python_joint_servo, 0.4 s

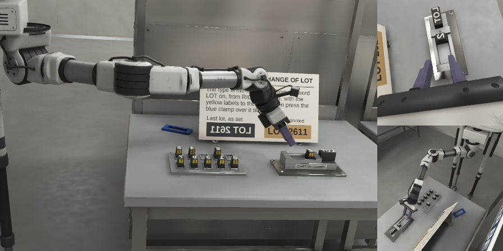R joints 48 94 -96 66 77 -55 -147, 990 -183 93, 58 -9 -81, -15 -99 0, 34. Torso joints 612. Base. Camera 357 -1301 571, 26 90 -34, 97 -25 7
arm.servo_j([0.833, 1.639, -1.672, 1.159, 1.340, -0.958, -2.560])
arm.gripper.move(0.034)
torso.move(0.612)
base.move(0.000, 0.000, 0.000)

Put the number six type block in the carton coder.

arm.servo_j([1.064, 1.699, -1.697, 1.647, 1.212, -0.994, -2.254])
torso.move(0.615)
